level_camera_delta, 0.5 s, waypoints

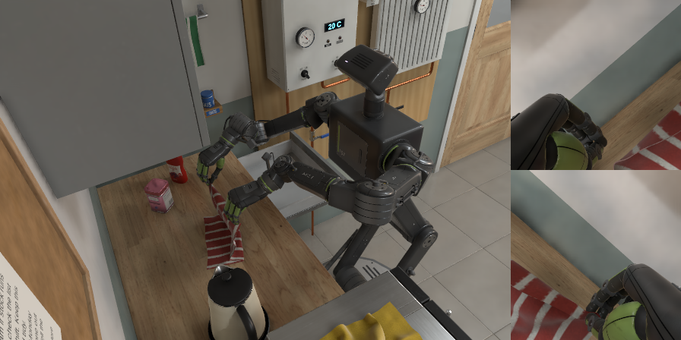R -237 873 1048, -24 96 -18, -78 -30 -56, 0, tips 17 46 121, 20 59 125, 4 56 123, -12 53 122, -27 56 109. L -145 860 858, -37 92 -12, 88 39 28, 0, tips 14 -50 120, 20 -55 125, 4 -50 123, -13 -48 122, -28 -51 109. Base. Camera 2002, -6 62 78, 100 9 0

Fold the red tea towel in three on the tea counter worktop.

R492484496499500501500t501515493i500487495m499498499r500500500l500500500 L492482496499500503500t504488494i499515494m500503499r500498500l500499500 B500500500
